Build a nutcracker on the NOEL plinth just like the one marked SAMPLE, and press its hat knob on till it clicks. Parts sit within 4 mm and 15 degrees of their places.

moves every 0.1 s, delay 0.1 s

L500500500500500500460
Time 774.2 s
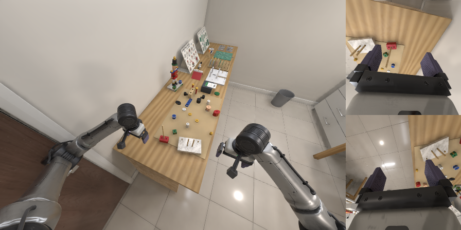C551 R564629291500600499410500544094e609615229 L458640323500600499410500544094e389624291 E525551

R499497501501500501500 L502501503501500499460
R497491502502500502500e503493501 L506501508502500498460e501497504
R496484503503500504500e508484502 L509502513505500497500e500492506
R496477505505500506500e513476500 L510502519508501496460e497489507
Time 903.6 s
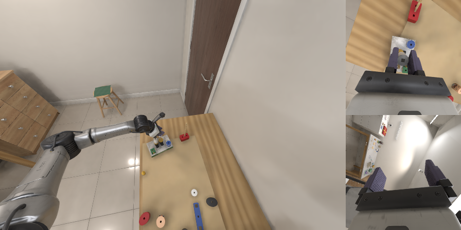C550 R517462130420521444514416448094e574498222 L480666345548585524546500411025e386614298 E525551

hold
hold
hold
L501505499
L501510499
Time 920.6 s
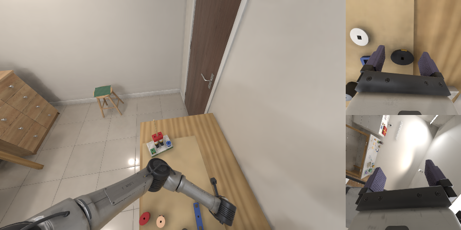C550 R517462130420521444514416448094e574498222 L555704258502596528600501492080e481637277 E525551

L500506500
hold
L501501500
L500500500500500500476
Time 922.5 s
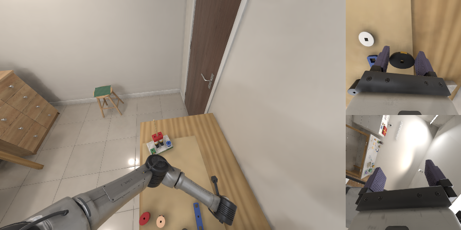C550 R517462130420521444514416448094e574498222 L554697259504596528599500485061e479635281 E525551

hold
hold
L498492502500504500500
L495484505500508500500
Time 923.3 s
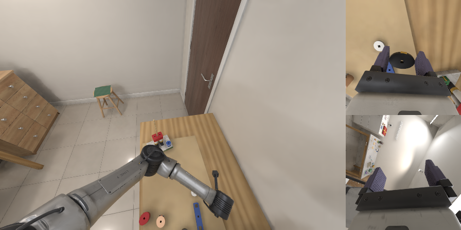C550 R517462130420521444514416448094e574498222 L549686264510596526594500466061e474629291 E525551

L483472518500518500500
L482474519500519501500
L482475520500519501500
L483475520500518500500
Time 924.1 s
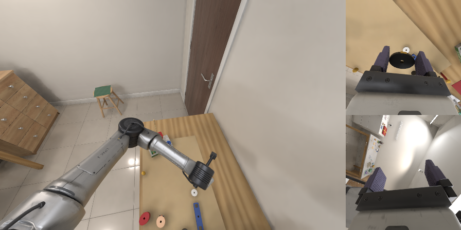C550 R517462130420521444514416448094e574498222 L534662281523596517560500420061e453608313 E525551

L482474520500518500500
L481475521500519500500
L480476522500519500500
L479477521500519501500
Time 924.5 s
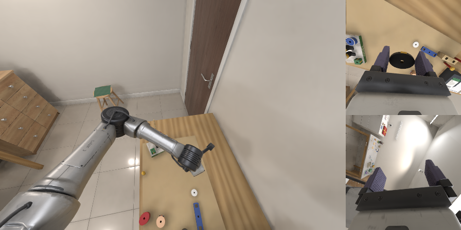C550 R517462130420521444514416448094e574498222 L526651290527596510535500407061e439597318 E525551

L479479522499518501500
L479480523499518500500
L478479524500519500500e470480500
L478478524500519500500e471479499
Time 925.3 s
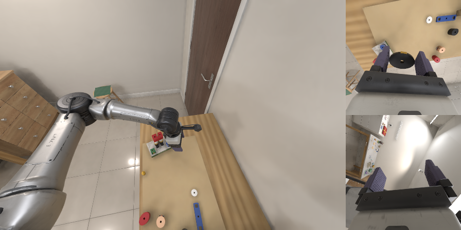C550 R517462130420521444514416448094e574498222 L507633309528596495482500402061e413581319 E525551

L475487525500519500500
L474487524500519500500
L475487524501519500500
L475487524501519500500
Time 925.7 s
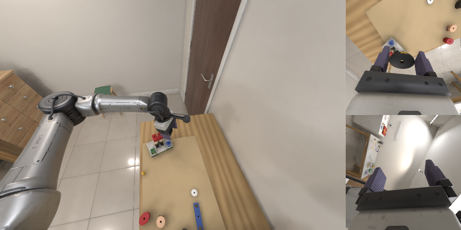C550 R517462130420521444514416448094e574498222 L495626322525596486452500412061e403578316 E525551

L476488525500519501500
L476490526500519501500
L476492528500519500500
L475493528500518500500e496493499
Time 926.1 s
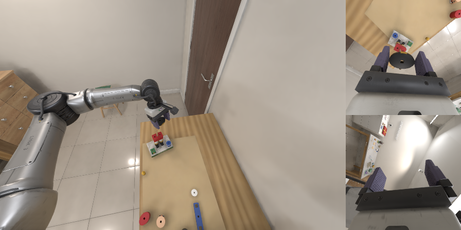C550 R517462130420521444514416448094e574498222 L484621333520596480429500430061e399576315 E525551

L478499524500516500500
L482505519501514500500
L489510511501510500500
L494511505500507500500
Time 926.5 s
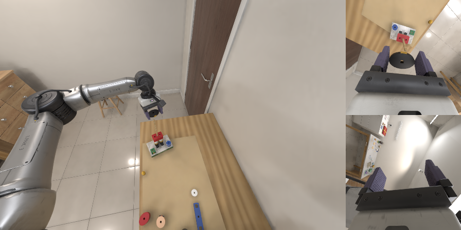C550 R517462130420521444514416448094e573498222 L475620344515596475414500449061e397574314 E525551

L497509501500505501500
hold
L500501499
L500501499
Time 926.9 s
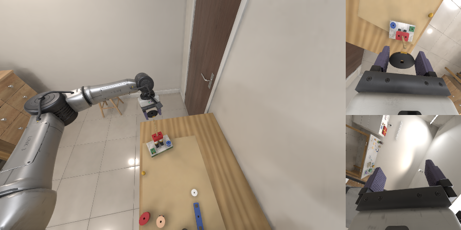C550 R517462130420521444514416448094e573498222 L473623345512596475410500456061e398576314 E525551

hold
hold
hold
L501500496
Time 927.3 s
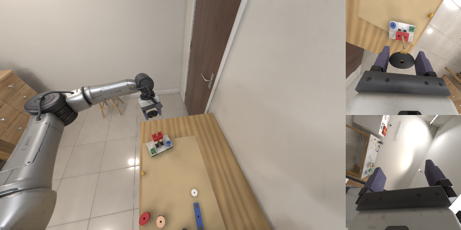C550 R517462130420521444514416448094e573498222 L473624345512596475410500456061e398576314 E525551

L503500492
L504500488
L504500487
L503500490
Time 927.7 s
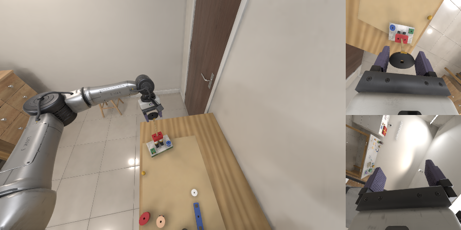C550 R517462130420521444514416448094e573498222 L474624341512596475410500456061e397576314 E525551

L502501493
L501502496
hold
L500503500
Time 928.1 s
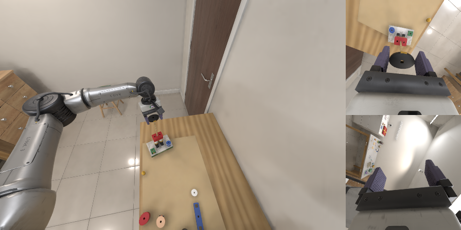C550 R517462130420521444514416448094e573498222 L475624338512596475410500456061e396576314 E525551

L500506500
L500507500
L500506500
L500504500
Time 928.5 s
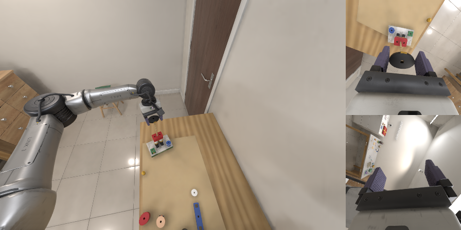C550 R517462130420521444514416448094e573498222 L475626338512596475410500456061e396577314 E525551

hold
hold
hold
L500504500500500499508
L500508500499500499500
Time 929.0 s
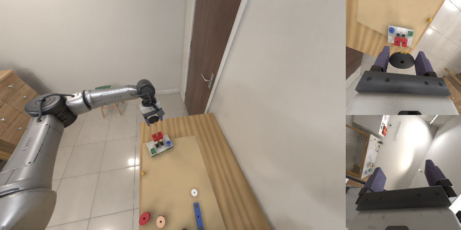C550 R517462130420521444514416448094e573498222 L475627338512596475410500456061e396578314 E525551

L500508500496500498500
L500505500492500496500
L499503501489500495500
L499502501487500493500
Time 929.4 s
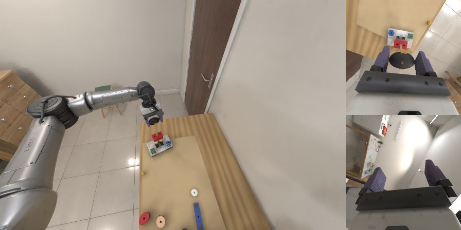C550 R517462130420521444514416448094e573498222 L475630338516594469410500456061e396580314 E525551

L499504501486500493500
L499505500486500493500
L500504500486500493500
L500504500485500493500
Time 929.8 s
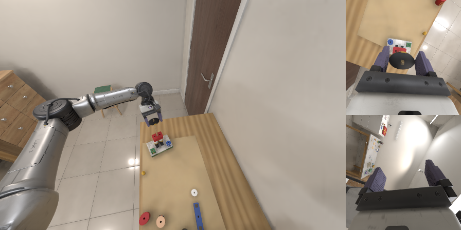C550 R517462130420521444514416448094e573498222 L475631339525583451410501456061e397584314 E525551

L500504499485500493500
L499505499486500493500
L499505499486500493500
L499505500486500493500
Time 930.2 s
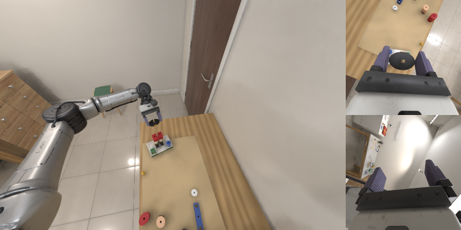C550 R517462130420521444514416448094e573498222 L475633338533567434410501456061e400589314 E525551

L499504500488500494500
L499505500490501496500
L500510499494501498500e508505501
L501515500
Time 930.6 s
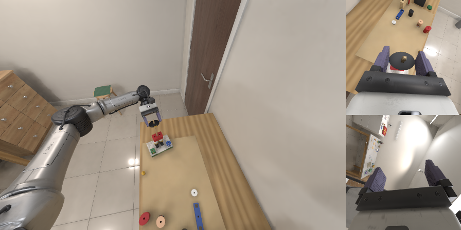C550 R517462130420521444514416448094e573498222 L474634338538551423410500456061e404594314 E525551

L500521501
L501527501
L500531501
L499534500
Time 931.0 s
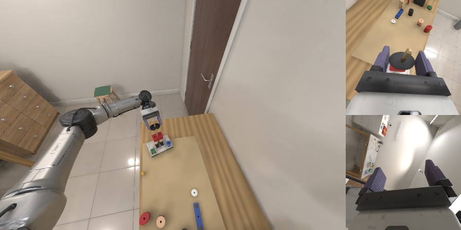C550 R517462130420521444514416448094e574498222 L475644339538549422410500456061e407598314 E525551

L499535499
L500534499
L500531500
L500526500
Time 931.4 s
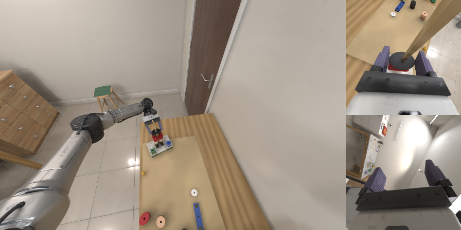C550 R517462130420521444514416448094e574498222 L474659339538549422410500456061e412606313 E525551

L500520500
L500514500
L499510499
L499506499
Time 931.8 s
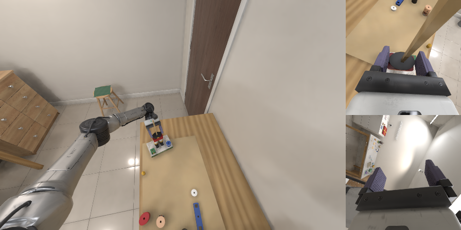C550 R517462130420521444514416448094e574498222 L475668339538549422410501456061e417610312 E525551

hold
hold
L499502498500500500515
L499502498500500500509
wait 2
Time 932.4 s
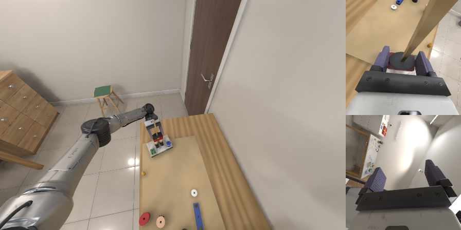C550 R517462130420521444514416448094e574498222 L475669339539549422410501456061e418611312 E525551

L499502499
hold
L499501500
L497498503
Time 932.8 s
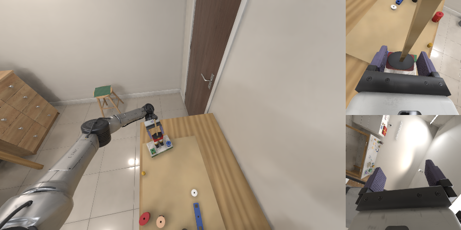C550 R517462130420521444514416448094e574498222 L475669339539549422410501456070e418611312 E525551

L496494508
L495489516
L497484522500500501497
L507479523500500500496
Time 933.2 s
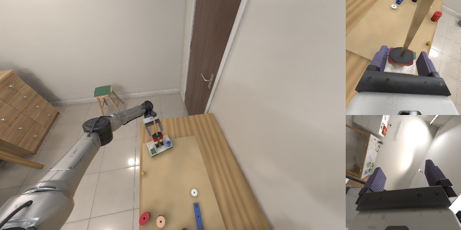C550 R517462130420521444514416448094e574498222 L472666344539549422410501456070e420610313 E525551

L520476519500500500508
L534478509
L544482498
L547484488500500500497
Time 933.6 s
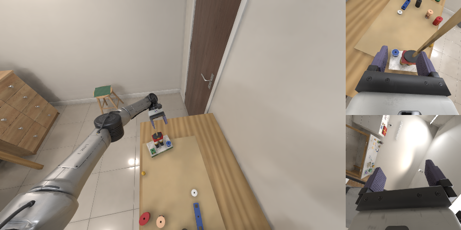C550 R517462130420521444514416448094e574498222 L483656350538550422410500456068e433606316 E525551

L544484481500501500500e503492503
L531485473502507501500
L517486466504513501496
L505486462505516501497
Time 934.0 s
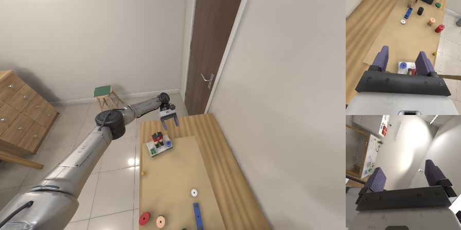C550 R517462130420521444514416448094e574498222 L500650340532552420407500463064e435602317 E525551

L498487460505517501500
L492488460505518501500
L489489460506518501500
L488492461506517501500
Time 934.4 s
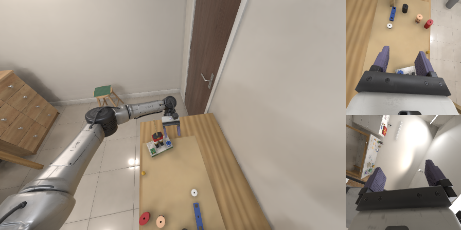C550 R517462130420521444514416448094e574498222 L498644323510559420401501488062e427598318 E525551

L489495463505517500500e489492501
L490497466504516500503e493493501
L491498471504514500500e495496500
L492500476503511500500e497498500
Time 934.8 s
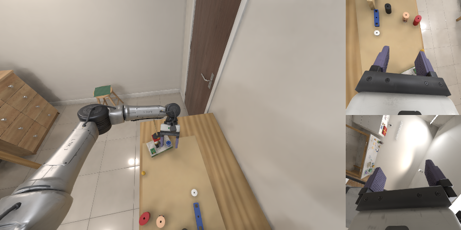C550 R517462130420521444514416448094e574498222 L494642307491565425401500512062e422595318 E525551

L494501482502508499500
L497500489501505499497
L498500493
L499500497500501500500
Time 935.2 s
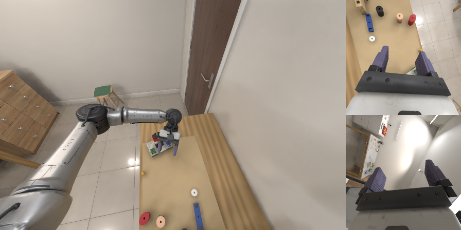C550 R517462130420521444514416448094e574498222 L492642301484568428403501523065e421594318 E525551

L500500499
hold
hold
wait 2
B496497504
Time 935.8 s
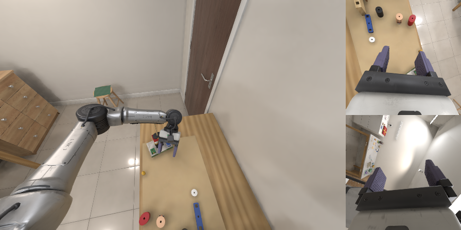C550 R517462130420521444514416448094e574498222 L492642300483568428403501524062e421594318 E525551

L500500500500500500503 B486491515
B473482530
B463475541
B457473546
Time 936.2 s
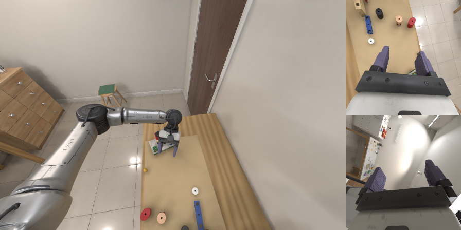C551 R520462130421521443515416448094e575498222 L492642300484568428402501522062e421594316 E525551

L500500500500500500497 B458475544
B466481536
B479490522
L500499503500500500508
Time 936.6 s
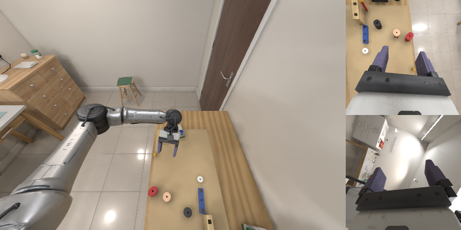C551 R519460131420520444515416448094e574496223 L492641301484568428403501523065e419593317 E525551

hold
hold
hold
hold
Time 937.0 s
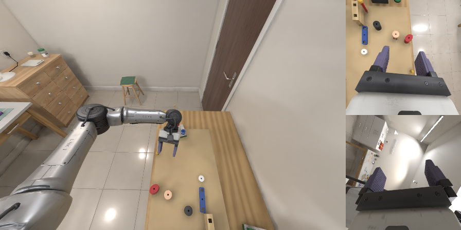C551 R521459133420521444515416448094e577495225 L495639303484568428403501523062e424592321 E525551

L500500500500500500497
hold
hold
hold
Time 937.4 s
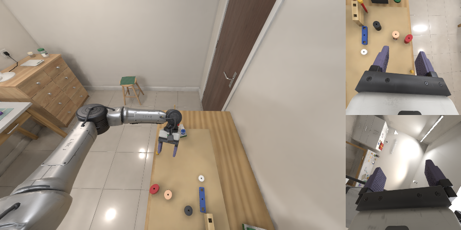C551 R521459133420521444515416448094e577495225 L495639303484568428403501523060e424592321 E525551

hold
L498504497501502500500
L496509493501504500500
L493515488502506500500
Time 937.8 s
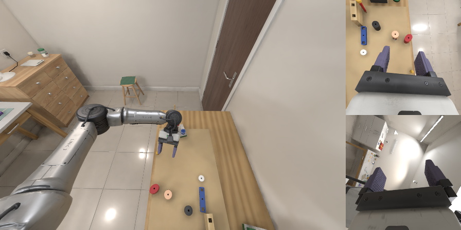C551 R521459133420521444515416448094e577495225 L494640302482568429403501525060e424592321 E525551

L489519484503509499500
L486523479504512499500
L485527475504514498500
L483533473504515498500
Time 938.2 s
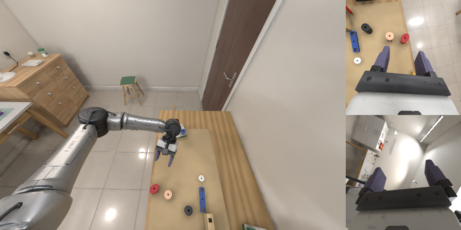C551 R521459133420521444515416448094e577495225 L489649294473572436408500539060e423595320 E525551

L481537472505516497500
L480537472505517497500e500514495
L480536472505517497500
L481532475504516496500
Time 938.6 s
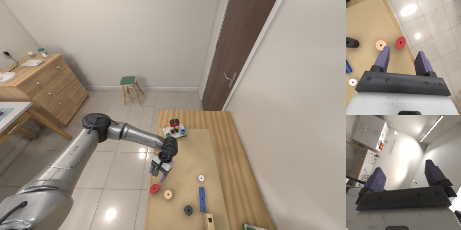C551 R521459133420521444515416448094e577495225 L481665282461577449421500561060e422602317 E525551

L482528477503515496500
L485524482503512497500
L489519486503510498500
L493513491502507499500
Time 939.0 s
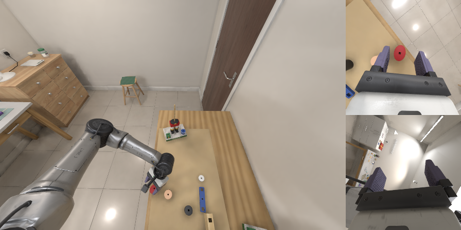C551 R521459133420521444515416448094e577495225 L474677273456581462435501576060e422608315 E525551

L496508495501504499500
L498505497
hold
L500501500
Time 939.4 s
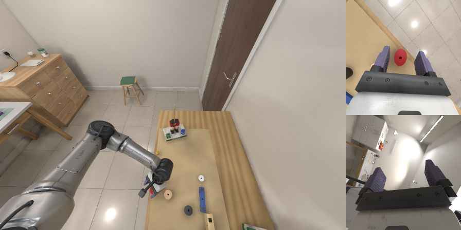C551 R521459133420521444515416448094e577495225 L472681270455583466439500580060e422611314 E525551

hold
hold
hold
L502505501
L503511502
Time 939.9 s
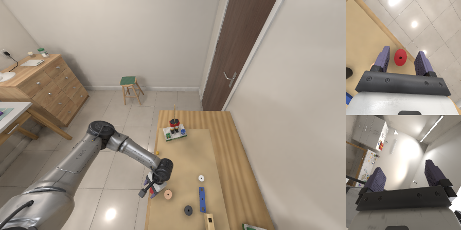C551 R521459133420521444515416448094e577495225 L472681271455582466439500580060e422611313 E525551

L503518502500501500500
L502523501
L502523499
L502519499
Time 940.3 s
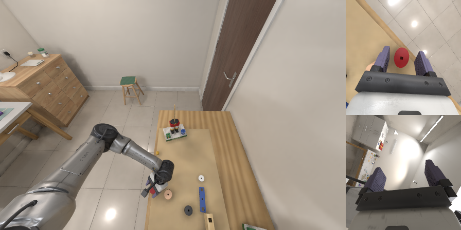C551 R521459133420521444515416448094e577495225 L473690271455582466440500580060e424614312 E525551

L501512500
L500506500
hold
hold
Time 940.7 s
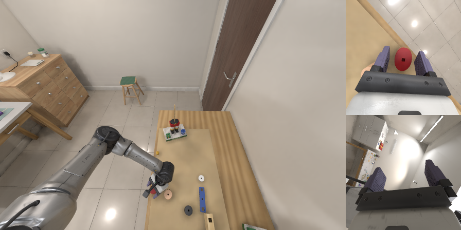C551 R521459133420521444515416448094e577495225 L474694271455582466440500580060e426617311 E525551

L501500500500500499476
hold
hold
hold
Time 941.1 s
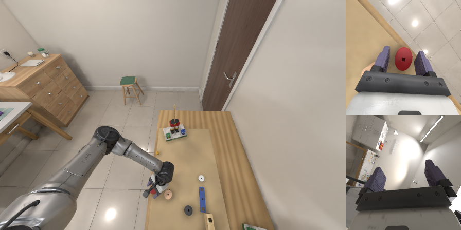C551 R521459133420521444515416448094e577495225 L474694271455583466440501580055e426617311 E525551

hold
hold
L500499500
L500494501
